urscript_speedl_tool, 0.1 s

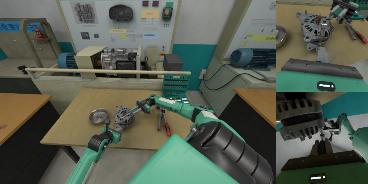R -38 585 512, -79 1 -61, 61 -2 -79, 21. L -123 637 405, 35 57 74, 90 0 -43, 0. Camera 735, 0 62 79, 100 0 0

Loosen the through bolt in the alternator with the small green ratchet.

speedl(in_tool([0.000, 0.002, 0.002, -0.09, -0.02, 0.00]), a=5) # right
rq_move(255) # right
speedl(in_tool([0.000, -0.001, 0.000, 0.00, 0.00, 0.00]), a=5) # left
rq_move(255) # left
